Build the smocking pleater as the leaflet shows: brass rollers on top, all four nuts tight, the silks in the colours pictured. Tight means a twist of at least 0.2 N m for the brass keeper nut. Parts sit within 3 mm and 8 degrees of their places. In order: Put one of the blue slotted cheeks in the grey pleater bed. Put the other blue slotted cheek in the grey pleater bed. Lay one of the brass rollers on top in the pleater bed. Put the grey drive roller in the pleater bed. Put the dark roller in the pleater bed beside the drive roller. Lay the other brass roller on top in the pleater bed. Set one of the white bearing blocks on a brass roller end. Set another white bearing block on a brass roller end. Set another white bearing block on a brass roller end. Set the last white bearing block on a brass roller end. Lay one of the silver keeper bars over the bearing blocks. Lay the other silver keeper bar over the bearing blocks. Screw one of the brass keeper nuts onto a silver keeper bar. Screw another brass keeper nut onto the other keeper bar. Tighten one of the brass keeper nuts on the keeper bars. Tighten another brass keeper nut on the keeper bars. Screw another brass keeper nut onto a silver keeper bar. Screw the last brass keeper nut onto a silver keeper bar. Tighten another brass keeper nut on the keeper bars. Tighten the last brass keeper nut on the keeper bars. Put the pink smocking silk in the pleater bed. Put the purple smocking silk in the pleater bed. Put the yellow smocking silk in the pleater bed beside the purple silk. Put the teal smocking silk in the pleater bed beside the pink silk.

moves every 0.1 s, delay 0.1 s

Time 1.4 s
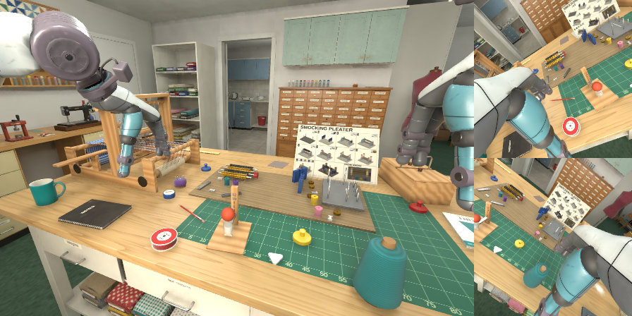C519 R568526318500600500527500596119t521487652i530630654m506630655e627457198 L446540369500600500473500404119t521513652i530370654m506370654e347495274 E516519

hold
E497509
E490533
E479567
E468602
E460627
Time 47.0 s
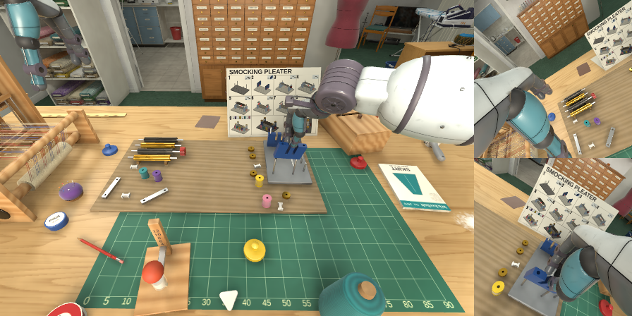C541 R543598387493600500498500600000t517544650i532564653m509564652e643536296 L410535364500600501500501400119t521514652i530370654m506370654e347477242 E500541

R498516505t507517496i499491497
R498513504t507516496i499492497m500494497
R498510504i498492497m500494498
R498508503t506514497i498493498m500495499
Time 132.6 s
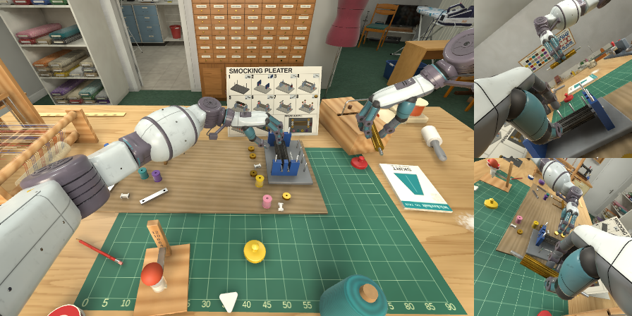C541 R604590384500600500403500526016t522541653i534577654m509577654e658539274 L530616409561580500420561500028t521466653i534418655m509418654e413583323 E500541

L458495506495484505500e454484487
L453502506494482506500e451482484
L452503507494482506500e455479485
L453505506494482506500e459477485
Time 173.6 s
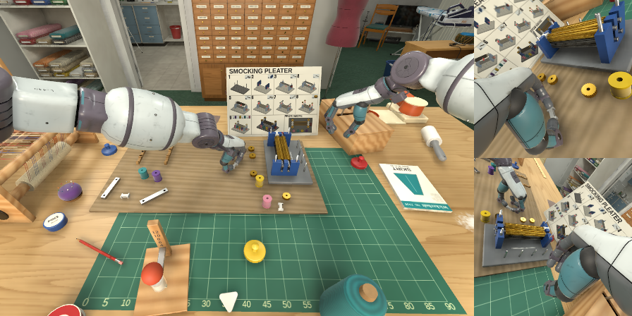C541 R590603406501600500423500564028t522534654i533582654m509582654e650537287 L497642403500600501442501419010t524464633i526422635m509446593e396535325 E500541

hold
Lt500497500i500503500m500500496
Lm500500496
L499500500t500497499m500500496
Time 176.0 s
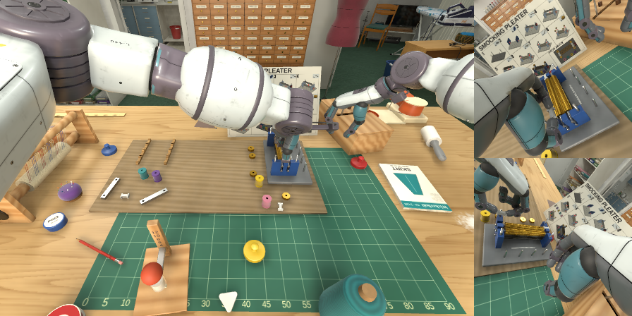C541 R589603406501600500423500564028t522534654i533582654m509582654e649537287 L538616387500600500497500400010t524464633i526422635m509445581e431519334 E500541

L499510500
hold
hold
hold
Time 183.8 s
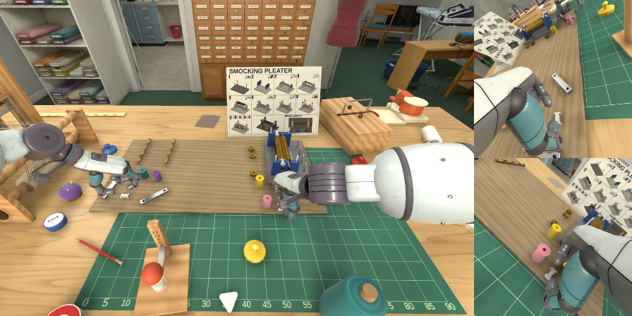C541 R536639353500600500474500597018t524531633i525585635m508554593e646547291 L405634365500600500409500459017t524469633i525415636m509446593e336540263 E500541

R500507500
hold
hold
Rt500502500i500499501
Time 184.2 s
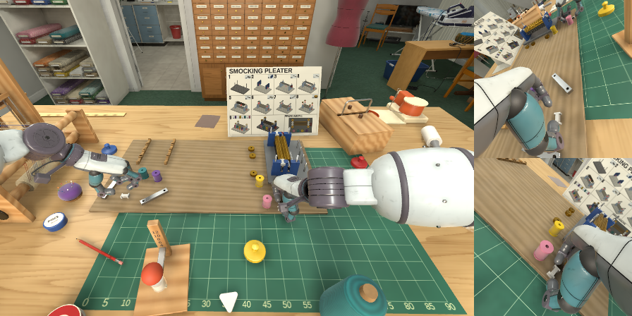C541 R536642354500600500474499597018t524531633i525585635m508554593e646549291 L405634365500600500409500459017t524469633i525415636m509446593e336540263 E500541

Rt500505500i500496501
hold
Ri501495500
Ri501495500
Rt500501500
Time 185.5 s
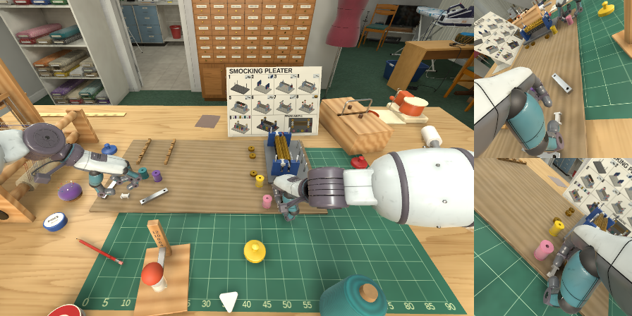C541 R536642354500600500474500597010t524536633i526579634m508554586e646549291 L405634365500600500409500459017t524469633i525415636m509446593e336540263 E500541

R500498500m500500496
R500495499m500501497
R500491499
R500489500
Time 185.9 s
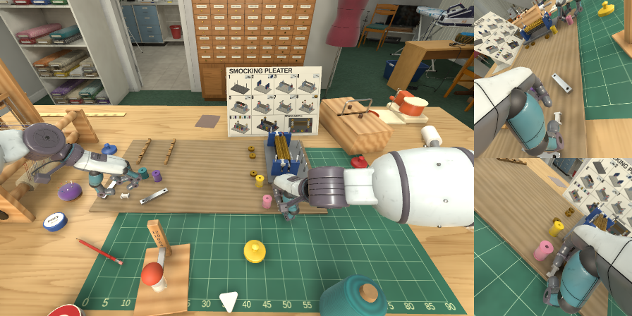C541 R536642354500600500474500597010t524536633i526579634m508555582e647548290 L405634365500600500409500459017t524469633i525415636m509446593e336540263 E500541

R500483501
R500476501e500483500
R502468508499501500500e502479499
R505464519499503500500e501479500
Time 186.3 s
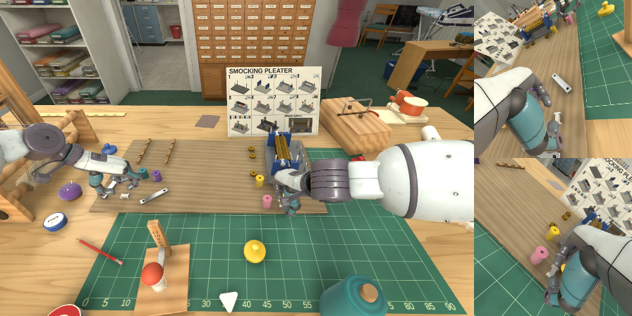C541 R536635353500600500474500597011t524536633i526579634m508555581e647545290 L405634365500600500409500459017t524469633i525415636m509446593e336540262 E500541

R510466532499505500500e499481502
R513469542500506499500
R515473548500506499500
R514475549500506500500e491487510
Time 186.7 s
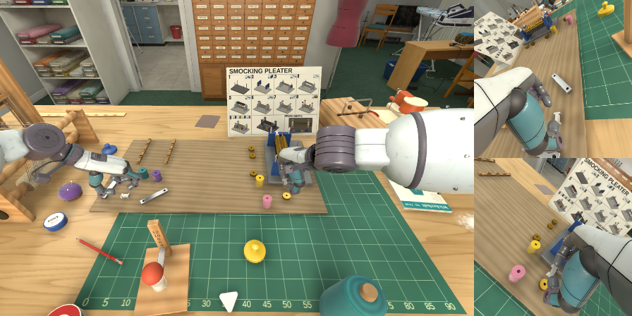C541 R540621365500600500480500598011t524536633i526579634m508555581e647537291 L405634365500600500409500459017t524469633i525415636m509446593e336540263 E500541

R513482547501506500500e490490511
R512496540501506500500e489497512
R509510528
R505517514500502500500
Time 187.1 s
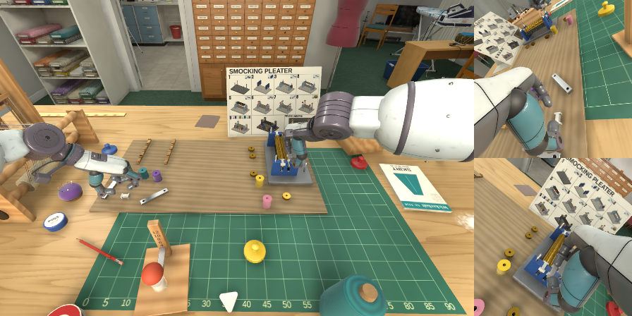C541 R545614383500600500488500599011t524536633i526579634m508555581e643534295 L405635365500600500409500459017t524469633i525415636m509446593e336540263 E500541

R502515504
R500509499
hold
R500500499501500500500
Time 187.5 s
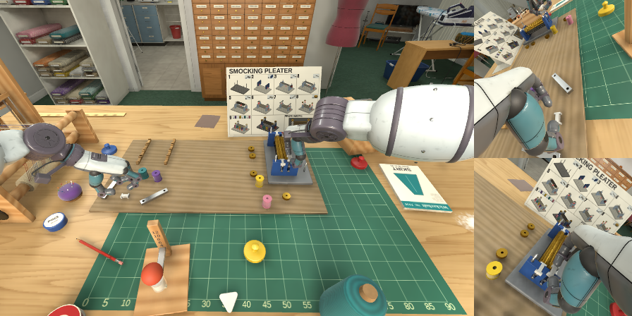C541 R546620387500600499490501599011t524536633i526579634m508555581e642536296 L405635365500600500409500459017t524469633i525415636m509446593e336540263 E500541

R500500500
hold
hold
R500502501500497500500
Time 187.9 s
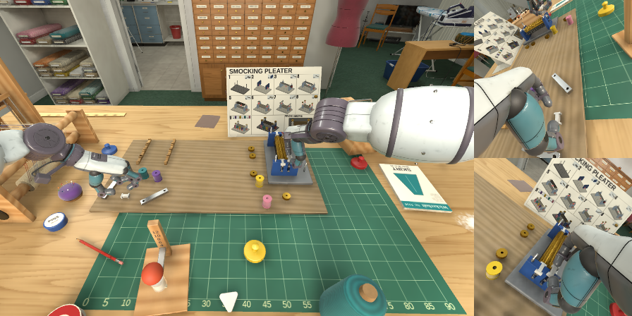C541 R546620387500600500490500599011t524536633i526579634m508555581e642536296 L405635365500600500409500459017t524469633i525415636m509446593e336540263 E500541

R501504501500495500500
R501506501500494500500
R501506501500496500500
R501506501500497500500
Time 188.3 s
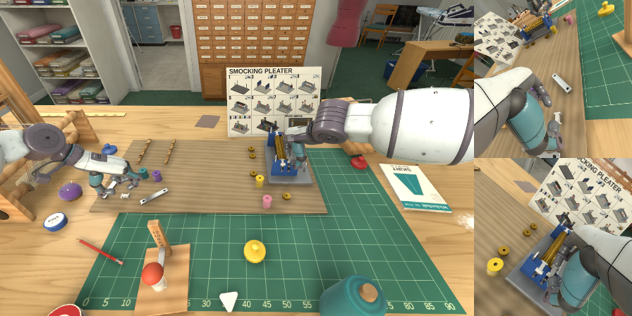C541 R546621387500600500483500599011t524536633i526579634m508555581e642537296 L405635365500600500409500459017t524469633i525415636m509446593e336540263 E500541

R501506500
hold
hold
R500501501
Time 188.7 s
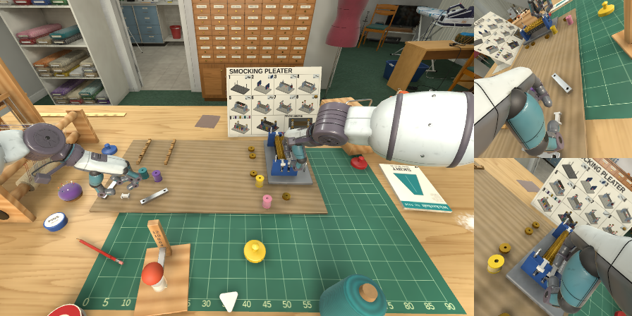C541 R547623387500600500482500598011t524536633i526579635m508555581e643538296 L405635365500600500409500459017t524469633i525415636m509446593e336540263 E500541

hold
hold
L500506501500501500500
L501512503500502500500
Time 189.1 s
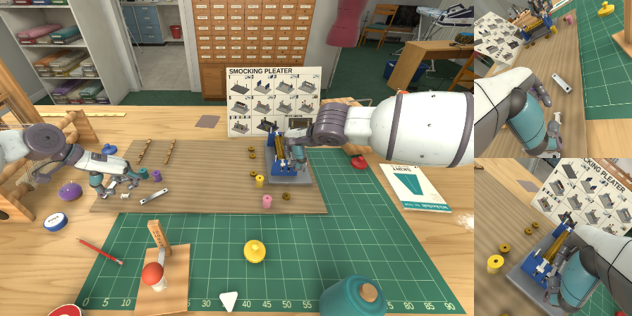C541 R547623388500600500482500598011t524536633i526579634m508555581e642538296 L405635365500600500409500459017t524469633i525415636m509446593e336540263 E500541

L501515503500502500500
L500513503
L500512501
L501511500
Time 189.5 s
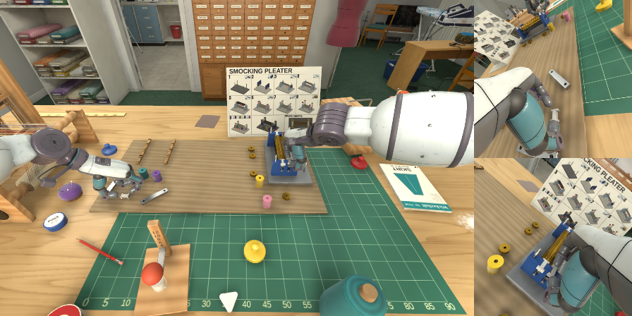C541 R547623388500600500482500598011t524536633i526578634m508555581e642538296 L406640366500600500408500461017t524469633i525415636m509446593e337542265 E500541

hold
L500503500
hold
Lt500497500i500503500
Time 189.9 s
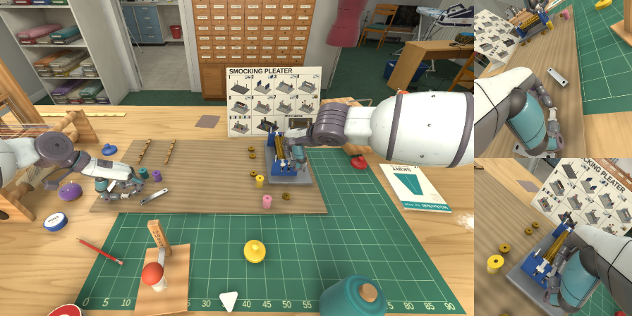C541 R547623388500600500482500598011t524536633i526578634m508555581e642538296 L406642366500600500408500461017t524469633i526416635m509446593e337543266 E500541

Lt500495500i500505500
hold
Li500504500
Lt500503500i500500501
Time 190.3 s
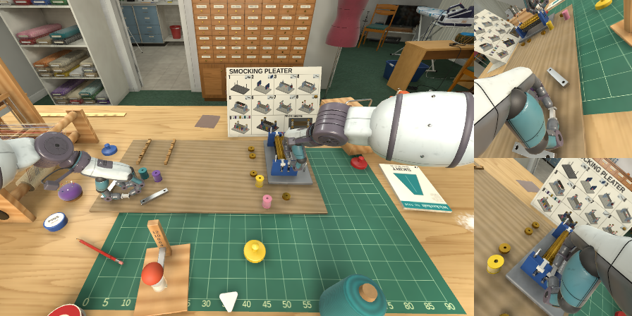C541 R547623388500600500482500598011t524536633i526578634m508555581e642538296 L406642366500600500408500461011t524465633i526420635m509446593e337543266 E500541

Lt500501500i500501500m500500499
Lt500499499i500502499m500501496
Lt500497499i500503499
Lm500500496
Lt500498500i500503500m500500496
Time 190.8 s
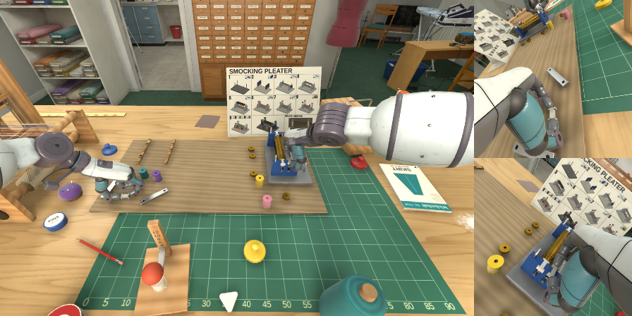C541 R547623388500600500482500598011t524536633i526578634m508555581e642538296 L406642366500600500408500461010t524465632i526421634m509447589e337543266 E500541

Lm500500496
Lt500498500m500500496
Lt500497499i500503499m500500497
Rt500503499i500498500 Lm500499497
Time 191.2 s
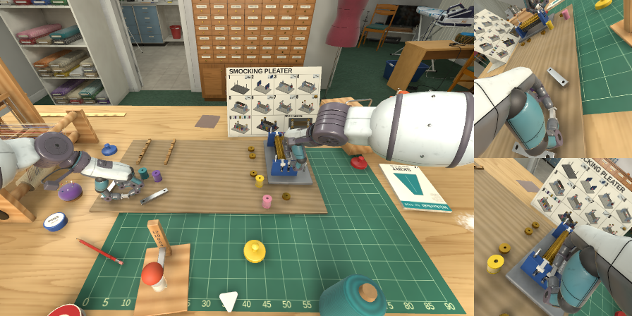C541 R547623388500600500482500598011t524536633i526578634m508555581e642538296 L406642366500600500408500461010t524465633i526422635m509447585e337543266 E500541

Rt500501500i500499500
Rt500499500i500501500
hold
Rt500499500i500501500
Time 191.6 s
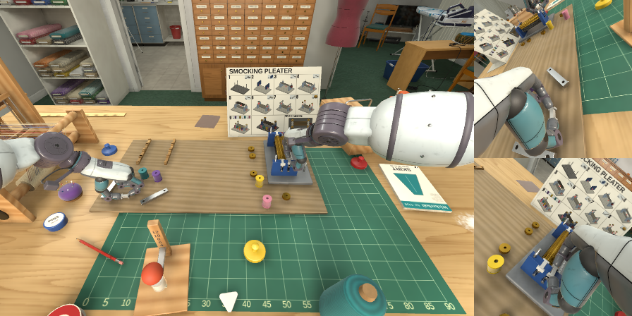C541 R547623388500600500482500598012t524535634i526579635m508555581e642538296 L406642366500600500408500461010t524464633i526422634m509446582e337543266 E500541

Rt500499500i500502500
Rt500496501i499504500
Rt500496500i499504500
Rt500498500i499504500
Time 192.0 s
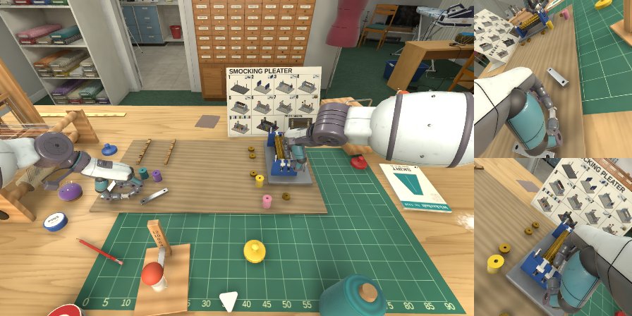C541 R547623388500600500482500598014t524533634i526581634m508555581e642538296 L406642366500600500408500461010t524464633i526422634m509446582e337543266 E500541

hold
R500499500 L499500500
R500491500e500492500 L500497500
R502481500m500500501 L500494500e499496498
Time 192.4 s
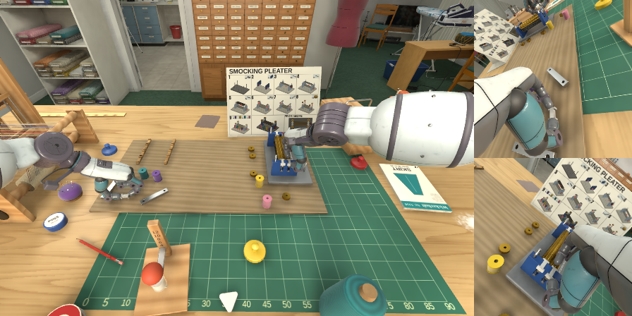C541 R547623387500600500482500598018t524531634i525585634m508555581e642538296 L406642366500600500408500461010t524464633i526422635m509446582e337543266 E500541

R513471500i500500501m500499506 L500490500e499494498
R527469500m500500507 L501487500e499494498
R542475499m500500507 L505481501e499494498
R552483499m500500506 L511476504500498500500e500492500
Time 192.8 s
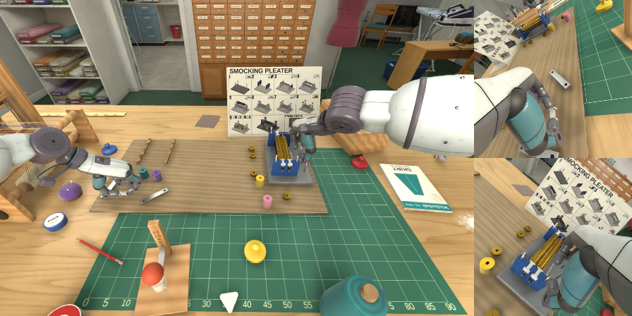C541 R554612387500600500482500598018t524531634i525585635m508555587e646532291 L406638366500600500408500461010t524464633i526422635m509446582e337541265 E500541

R557486499m500499505 L525478512500494500500e505490511
R557488499 L539488518500490500500e511490523
R553488499 L548492523500488500500e515488530
R547489500 L549492526500487500500e518485533
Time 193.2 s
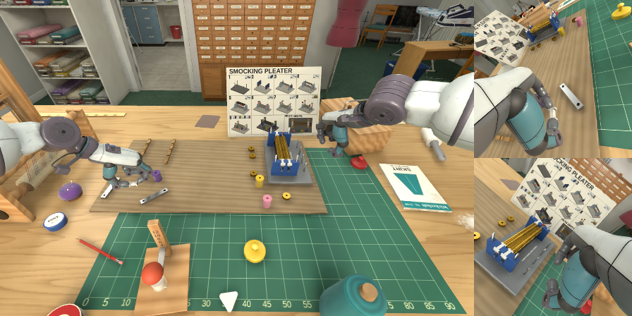C541 R576606387500600500482500598018t524531634i525585635m508554592e655531278 L417631371500600500412500452010t524464633i526422635m509446582e339538269 E500541

R536493500 L550492525500487500500e522484537
R525494500 L550492524501486500500e524481536
R512497500 L550491524501486500500e528479538
L550491524501487500500e531480538
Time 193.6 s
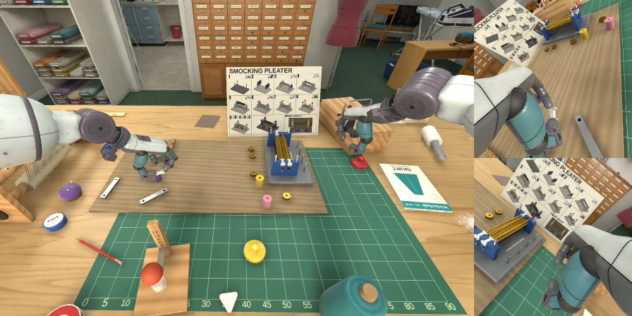C541 R588603387500600500482500598018t524531634i525585635m508554592e660531268 L434628380500600499421499438010t524464633i526422635m509446582e347531283 E500541

R500502500 L551492523501487500500e530493536
L551491524501486500500
L551494523501486500500
L551491525501487500500
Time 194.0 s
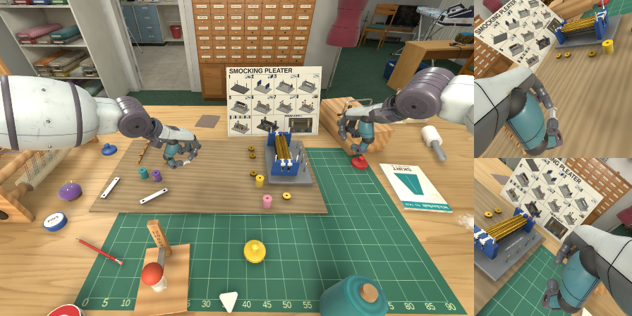C541 R590603386500600500482500598018t524531634i525585635m508554592e661531268 L457624390500600499436499423010t524464633i526422635m509446582e360527298 E500541

L551491525501487500500e538498533
L550492524501486500500e542497533
L551492524501486500500e543497531
L551492524501487500500e545501530
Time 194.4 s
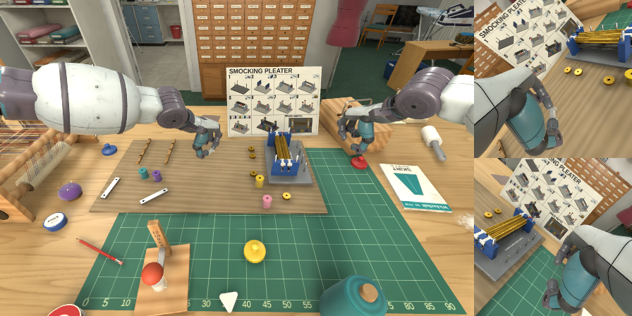C541 R589603387500600500482500598018t524531634i525585635m508554592e661531268 L478621400500600499452499412010t524464633i526422635m509446582e376525312 E500541

L551492524501487500500e548501529
L551491524501486501500e551499527
L551491524501486501500e554499525
L551491524501486500500e556500523
